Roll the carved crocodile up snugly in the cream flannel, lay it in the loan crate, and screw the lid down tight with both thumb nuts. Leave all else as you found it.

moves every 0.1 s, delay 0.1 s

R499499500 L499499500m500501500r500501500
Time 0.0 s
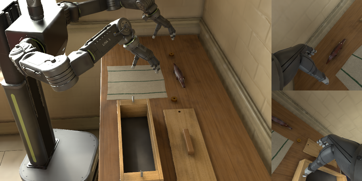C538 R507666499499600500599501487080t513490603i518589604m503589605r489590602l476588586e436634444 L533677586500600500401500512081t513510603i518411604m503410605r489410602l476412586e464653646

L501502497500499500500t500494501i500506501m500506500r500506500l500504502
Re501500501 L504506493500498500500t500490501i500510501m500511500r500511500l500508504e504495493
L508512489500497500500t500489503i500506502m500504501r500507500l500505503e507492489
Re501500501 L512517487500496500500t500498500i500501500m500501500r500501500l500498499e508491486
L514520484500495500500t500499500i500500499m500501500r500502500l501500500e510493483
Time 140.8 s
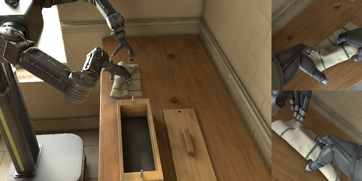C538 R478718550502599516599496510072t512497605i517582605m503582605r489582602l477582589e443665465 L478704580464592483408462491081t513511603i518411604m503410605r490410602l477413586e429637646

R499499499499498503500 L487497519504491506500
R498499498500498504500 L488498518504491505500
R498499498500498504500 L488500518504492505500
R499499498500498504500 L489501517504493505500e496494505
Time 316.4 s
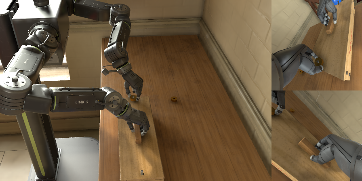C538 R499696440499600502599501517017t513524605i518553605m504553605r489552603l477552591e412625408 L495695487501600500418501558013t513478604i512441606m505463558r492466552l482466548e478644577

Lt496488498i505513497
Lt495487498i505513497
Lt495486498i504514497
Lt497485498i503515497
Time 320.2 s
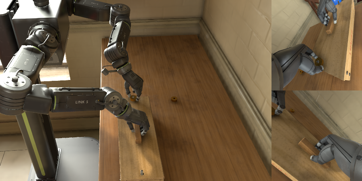C538 R499696440499600502599501517017t513524605i518553605m504553605r490552603l477552591e412625408 L495695487501600500418501558013t512478604i513441606m505463558r492466552l482466548e478644577

Lt497489497i503512497
Lt495488498i504513497
Lt495487498i505513497
Lt495486498i504514497
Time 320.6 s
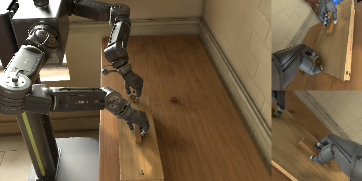C538 R499696440499600502599501517017t513524605i518553605m504553605r490552603l477552591e412625408 L495695487501600500418501558012t508477604i518442606m505463558r492466552l482466548e478644577

Lt497485498i503515497
hold
Lt496497499i503505499
Lt495500499i503502499
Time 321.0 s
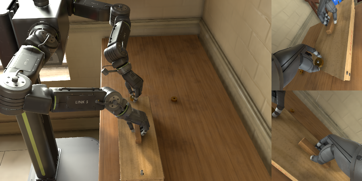C538 R499696440499600502599501517017t513524605i518553605m504553605r490552603l477552591e412625408 L495695487501600500418501558006t500473604i526445606m505463558r492466552l482466548e478644577

Lt495502500i504500500
Lt498503500i502498499
Lt505507500i496494500
Lt512508500i488493500
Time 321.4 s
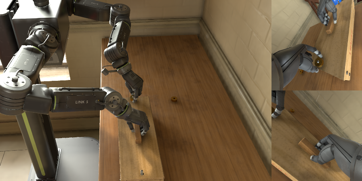C538 R499696440499600502599501517017t513524605i518553605m504553605r490552603l477552591e412625408 L495695487501600500418501558010t498476604i528444605m505463558r492466552l482466548e478644577

Lt516507500i484494500
Lt513502500i488499500
Lt507496499i495505499
Lt503490498i500511498
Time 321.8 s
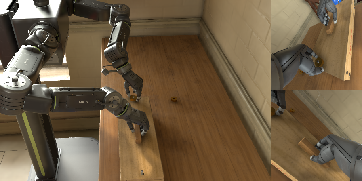C538 R499696440499600502599501517017t513524605i518553605m504553605r490552603l477552591e412625408 L495695487501600500418501558016t514480604i512440605m505463558r492466552l482466548e478644577

Lt500487498i501513498
Lt498489498
Lt497490498i502512498
Lt497489497i504512497
Lt496489498i505513497
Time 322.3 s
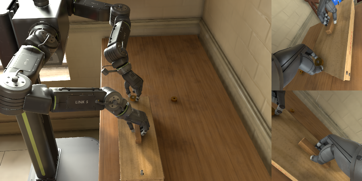C538 R499696440499600502599501517017t513524605i518553605m504553605r490552603l477552591e412625408 L495695487501600500418501558013t512478604i514442606m505463558r492466552l482466548e478644577

Lt495488498i505513497
Lt496486498i504514497
Lt497486498i503514497
Lt498485498i501515497
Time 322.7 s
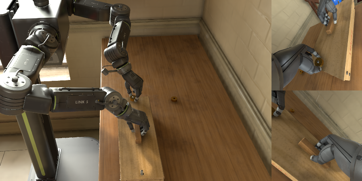C538 R499696440499600502599501517017t513524605i518553605m504553605r490552603l477552591e412625408 L495695487501600500418501558010t504475604i523444606m505463558r492466552l482466548e478644577

hold
Lt496498499i503503499
Lt495502500i504500499
Lt496503500i503498499
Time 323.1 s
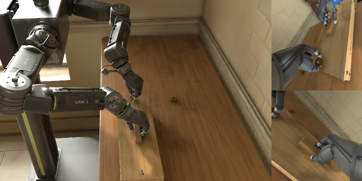C538 R499696440499600502599501517017t513524605i518553605m504553605r490552603l477552591e412625408 L495695487501600500418501558007t497474604i529446605m505463558r492466552l482466548e478644577

Lt501506500i497495500
Lt509508500i490493500
Lt515508500i485493500
Lt515505500i487496500
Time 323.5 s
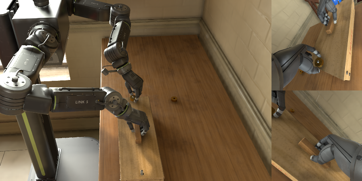C538 R499696440499600502599501517017t513524605i518553605m504553605r490552603l477552591e412625408 L495695487501600500418501558017t505481604i520439606m505463558r492466552l482466548e478644577

Lt510498499i493502500
Rt500521492 Lt504491498i498509499
Lt501487498i501513498
L498500501t498489498i502513498
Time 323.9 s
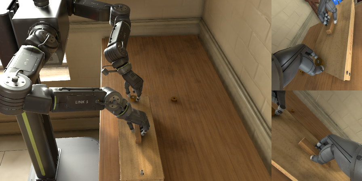C538 R499696440499600502599501517017t513523604i518553605m504553605r490552603l477552591e412625408 L495695487501600500418501558014t513478604i513441606m505463558r492466552l482466548e478644577

hold
Lt497489498i502512497
Lt496489498i503513497
Lt495488498i504513497
Lt495487498i505514497
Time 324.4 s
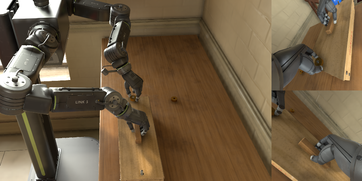C538 R499696440499600502599501517017t513523604i518553605m504553605r490552603l477552591e412625408 L495695487501600500418501558013t509477604i516441606m505463558r492466552l482466548e478644577

Lt496486498i504515497
Lt498486498i503515496
Lt500486498i500515496
Lt496497500i503505499
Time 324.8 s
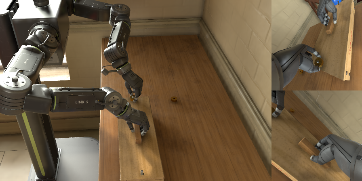C538 R499696440499600502599501517017t513523604i518553605m504553605r490552603l477552591e412625408 L495695487501600500418501558006t500472604i525446606m505463558r492466552l482466548e478644577

Lt495501500i503501500
Lt496503500i504500500
Lt499505500i500497500
Lt507507500i494494500
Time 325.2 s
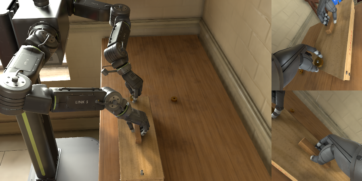C538 R499696440499600502599501517017t513523604i518553605m504553605r490552603l477552591e412625408 L495695487501600500418501558008t496475604i529445606m505463558r492466552l482466548e478644577

Lt514508500i487492500
Lt516506500i485494500
Lt511501499i489499499
Lt506495499i496506499
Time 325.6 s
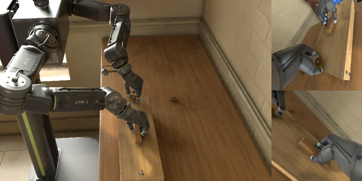C538 R499696440499600502599501517017t513523604i518553605m504553605r490552603l477552591e412625408 L495695487501600500418501558019t512482604i513438606m505463558r492466552l482466548e478644577

L499499501t502489498i500512498
Lt501488498i502514498
Lt498490498
Lt497490498
Lt496489498i503512497
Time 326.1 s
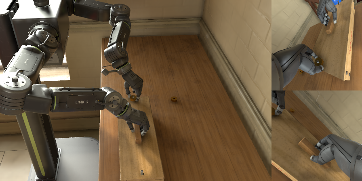C538 R499696440499600502599501517017t513523604i518553605m504553605r490552603l477552591e412625408 L495695487501600500418501558013t513478604i513441606m505463558r492466552l482466548e478644577

Lt495488498i504513497
Lt495487497i505513496
Lt496486497i505514496
Lt497486498i504515497
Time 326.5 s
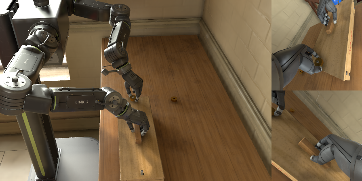C538 R499696440499600502599501517017t513523604i518553605m504553605r490552603l477552591e412625408 L495695487501600500418501558011t506476604i520442606m505463558r492466552l482466548e478644577

Lt498485498i501515497
hold
Lt496499500i503502500
Lt495502500i504500500
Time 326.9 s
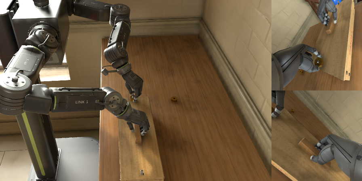C538 R499696440499600502599501517017t513523604i518553605m504553605r490552603l477552591e412625408 L495695487501600500418501558006t499472604i526446606m505463558r492466552l482466548e478644577

Lt497504500i503498499
Lt503506500i497495499
Lt510508500i489492500
Lt516507500i485493500
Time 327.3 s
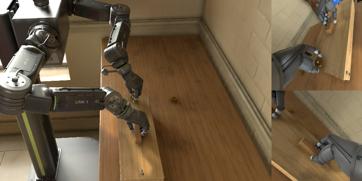C538 R499696440499600502599501517017t513523604i518553605m504553605r490552603l477552591e412625408 L495695487501600500418501558014t501478604i524441605m505463558r492466552l482466548e478644577

Lt514504499i487498500
Lt508498499i493504499
Lt503491498i499510499
Lt501487498i502513498
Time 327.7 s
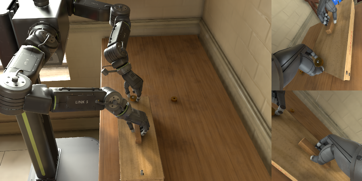C538 R499696440499600502599501517017t513523604i518553605m504553605r490552603l477552591e412625408 L495695487501600500418501558015t514479604i512440605m505463558r492466552l482466548e478644577

Lt498489498i502513498
hold
Lt497490498i503512497
Lt496489498i504513497
Lt495488498i505513497
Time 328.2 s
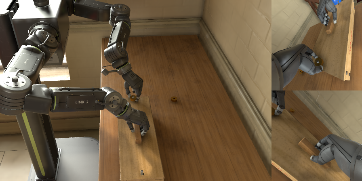C538 R499696440499600502599501517017t513523604i518553605m504553605r490552603l477552591e412625408 L495695487501600500418501558013t511478604i515441606m505463558r492466552l482466548e478644577

Lt495487498i504514497
Lt496486498i503515497
Lt498485498i502515497
Rt501522493 Li500515496
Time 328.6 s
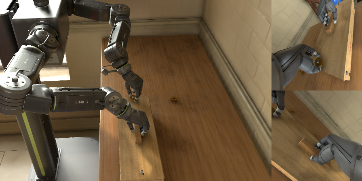C538 R499696440499600502599501517017t513523604i518553605m504553605r490552603l477552591e412625408 L495695487501600500418501558008t502474604i524444606m505463558r492466552l482466548e478644577

Lt496498500i503504499
Lt495501500i503500499
Lt496502500i503499500
Lt500505500i499496500
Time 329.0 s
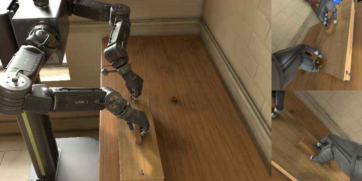C538 R499696440499600502599501517017t513523605i518553605m504553605r490552603l477552591e412625408 L495695487501600500418501558007t496474604i529446605m505463558r492466552l482466548e478644577

Lt508507500i492493500
Lt515508500i486493500
Lt516506500i486495500
Lt511500499i491501500
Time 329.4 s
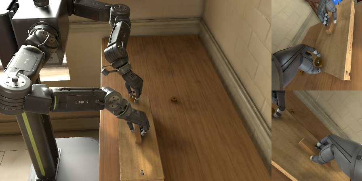C538 R499696440499600502599501517017t513523605i518553605m504553605r490552603l477552591e412625408 L495695487501600500418501558017t507481605i518439606m505463558r492466552l482466548e478644577

Lt505493498i497507499
Lt501488498i500513498
Lt498488498i502513498
Lt497489498
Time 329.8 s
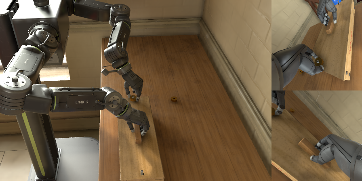C538 R499696440499600502599501517017t513523605i518553605m504553605r490552603l477552591e412625408 L495695487501600500418501558014t513478604i513441606m505463558r492466552l482466548e478644577

Li502512497
Lt496489497i503513496
Lt495488497i504513496
Lt495487498i505514497
Lt495486498i504514497
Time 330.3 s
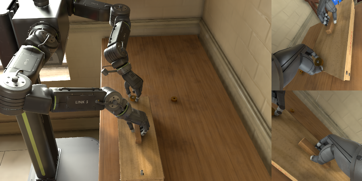C538 R499696440499600502599501517017t513523605i518553605m504553605r490552603l477552591e412625408 L495695487501600500418501558012t509477604i518442606m505463558r492466552l482466548e478644577

Lt496486498i503515497
Lt497486498i501515497
Lt494496499i504505499
Lt494499499i504502499
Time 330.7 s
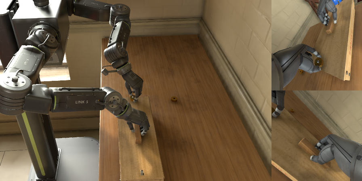C538 R499696440499600502599501517017t513523605i518553605m504553605r490552603l477552591e412625408 L495695487501600500418501557007t502474605i525446606m505463558r492466552l482466548e478644577

Lt493501499i504500499
Lt497503500i501498500
Lt504507500i495494500
Lt512508500i488492500
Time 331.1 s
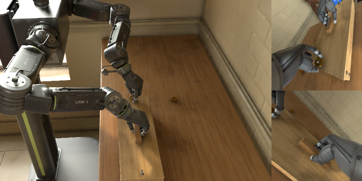C538 R499696440499600502599501517017t513523605i518553605m504553605r490552603l477552591e412625408 L495695487501600500418501558011t497476604i527444606m505463558r492466552l482466548e478644577

Lt516507500i484494500
Lt513502500i489498500
Lt507496499i495505499
Lt503489498i500511498
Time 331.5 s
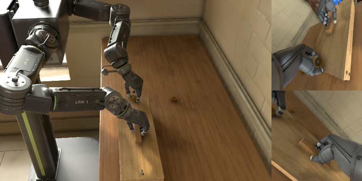C538 R499696440499600502599501517017t513523605i518553605m504553605r490552603l477552591e412625408 L495695487501600500418501558017t513481604i512439605m505463558r492466552l482466548e478644577

Lt501487498i501513498
Lt498490498i502512498
Lt497490498
Lt496490497i503512497
L499500501t495489497i504512497
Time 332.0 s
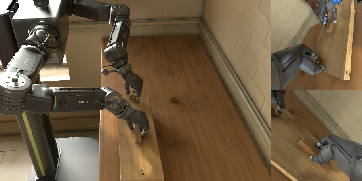C538 R499696440499600502599501517017t513523605i518553605m504553605r490552603l477552591e412625408 L495695487501600500418501558013t513478604i513442605m505463558r492466552l482466548e478644577

Lt494488498i505513497
Lt494487498i506514497
Lt494485498
Lt494485498i502515497
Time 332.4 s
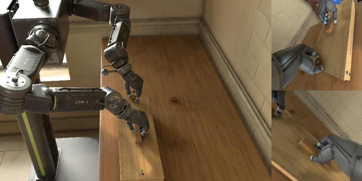C538 R499696440499600502599501517017t513523605i518553605m504553605r490552603l477552591e412625408 L495695487501600500418501557012t510477605i520442606m505463558r492466552l482466548e478644577

Lt496485498i500515497
Lt498489498i500511497
Rt502522492 Lt494494498i501505498
Lt491499498i504498499
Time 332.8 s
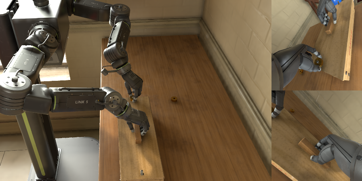C538 R499696440499600502599501517017t513523605i518553605m504553605r490552603l477552591e412625408 L495695487501600500418501558008t504476606i526447605m505463558r492466552l482466548e478644577

Lt492500498i503497500
Lt500504499i498494500
Lt509508500i491493500
Lt514507500i486493500
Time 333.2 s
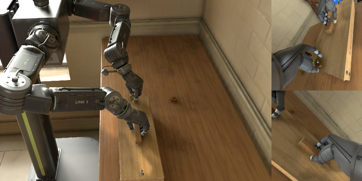C538 R499696440499600502599501517017t513523605i518553605m504553605r490552603l477552591e412625408 L495696487501600500418501558013t500478604i525442605m505463558r492466552l482466548e478644577

Lt499500500i501500500
Lt500500501i500500501m500500501r500500501
Lt506502500i494500500m500501504r499500502l500501502
hold
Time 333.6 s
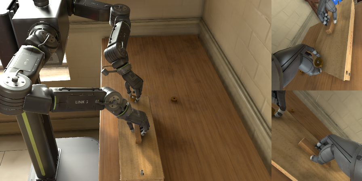C538 R499696440499600502599501517017t513523605i518553605m504553605r490552603l477552591e412625408 L495696487501600500418501558017t504480605i521439606m505463559r492466553l482466548e478644577

Lt507504500i494498500r500500502l500501502
Lt502504500i498497500
L498500501i499498500
hold
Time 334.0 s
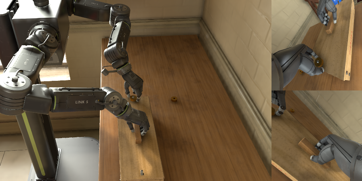C538 R499696440499600502599501517017t513523605i518553605m504553605r490552603l477552591e412625408 L495696487501600500418501558023t513485605i513436606m505464562r492466555l482467550e478644577

L498501501
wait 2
L499500502
hold
L500501502
hold
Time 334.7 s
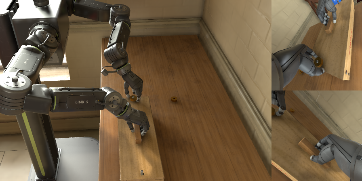C538 R499696440499600502599501517017t513523605i518553605m504553605r490552603l477552591e412625408 L495696487501600500418501558023t513486605i513436606m505464562r492466555l482467550e478644577

L499499501
hold
R499498501 Lt499499500
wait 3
Lt500497500i500503500
Lt500494500i500506500
hold
L499500501t500495500i500506500
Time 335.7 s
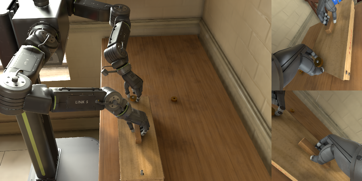C538 R499696440499600502599501517017t513523605i518553605m504553605r490552603l477552591e412625408 L495696487501600500418501558017t512481605i513439606m505464562r492466555l482467550e478644577

Lt500495500i500501500
L499501502t500495500
Lt500498499i500506499
Lt501493498i501511498m500500499r500500499l500500499
Lt501488496i502516496m500500497r500500497l501500498
Lt501487496i502517495
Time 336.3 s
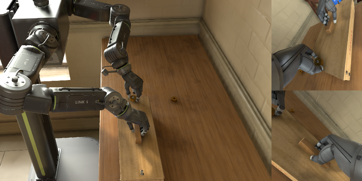C538 R499696440499600502599501517017t513523605i518553605m504553605r490552603l477552591e412625408 L495696487501600500418501558012t512477604i512442605m505463560r492466553l483467548e478645577

Lm500500497l501500498
Li502516496m500500497r499500498l500500498
L499501501r499500498l500500498
Lm500500497r500500498l500500498
hold
Lm500500498r500500498l500499498
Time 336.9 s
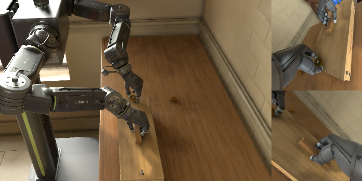C538 R499696440499600502599501517017t513523605i518553605m504553605r490552603l477552591e412625408 L495696487501600500418501558013t512478604i512442605m505463555r492466549l482466545e478645577

Lm500500498r500500498
hold
hold
Lm500499499r500499499l500499499
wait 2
L498501502500503500500
L498500502500509500500r499499499l500499499
L498501502500515501500
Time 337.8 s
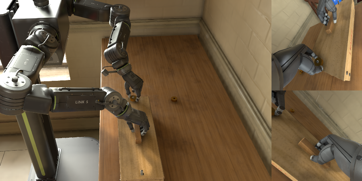C538 R499696440499600502599501517017t513523605i518553605m504553605r490552603l477552591e412625408 L495696487501600499420501560013t513478604i512442605m505462553r492465548l482465543e479645578

L499501501500519501500
L499501501500521501500
L498501500500521500500
L498501500500521500500
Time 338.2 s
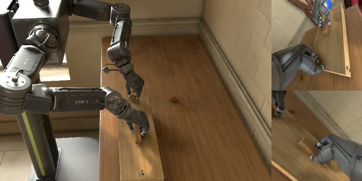C538 R499696440499600502599501517017t513523605i518553605m504553605r490552603l477552591e412625408 L496696487501600499432501574013t515478604i512443605m505462553r491464547l481464543e479644581

L498500500500521500500t496487497r500499500
L498501501500522500500
L499501501500520500500
L498501501500516500500t494487497
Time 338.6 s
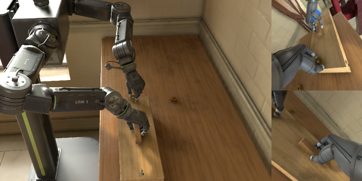C538 R499696440499600502599501517017t513523605i518553605m504553605r490552603l477552591e412625408 L496696487501600500451501587012t517477604i512443605m505462553r491464547l481464543e479644583

L498501501500512500500t493488496
L498500501500509500500
L498501501500508500500t491488496
L498501501500508501500
